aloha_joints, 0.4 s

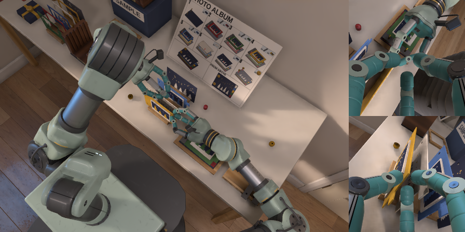R joints 66 36 -84 115 -80 23 -134, 416 89 909, 0 97 -26, 100 0 0, 13, tips 0 -14 147, 12 7 146, -12 7 146. L joints 146 -16 143 127 44 104 140, 408 139 1035, 17 -72 -67, -38 -67 63, 19, tips 0 18 147, 15 -9 147, -15 -9 147. Torso joints 279. Base. Camera 84 -161 1802, 33 26 -91, 65 -76 2
[2.540, -0.285, 2.494, 2.221, 0.770, 1.809, 2.438, 0.14, 0.000, 0.018, 0.147, 0.015, -0.009, 0.147, -0.015, -0.009, 0.147, 1.155, 0.621, -1.467, 2.007, -1.403, 0.397, -2.337, 0.09, 0.000, -0.014, 0.147, 0.012, 0.007, 0.146, -0.012, 0.007, 0.146, 0.279, 0.000, 0.000, 0.000]

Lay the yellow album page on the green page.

[2.540, -0.285, 2.494, 2.220, 0.770, 1.809, 2.438, 0.14, 0.000, 0.018, 0.147, 0.016, -0.009, 0.147, -0.016, -0.009, 0.147, 1.163, 0.597, -1.486, 1.996, -1.430, 0.377, -2.300, 0.09, 0.000, -0.014, 0.146, 0.013, 0.007, 0.146, -0.013, 0.008, 0.147, 0.279, 0.000, 0.000, 0.000]
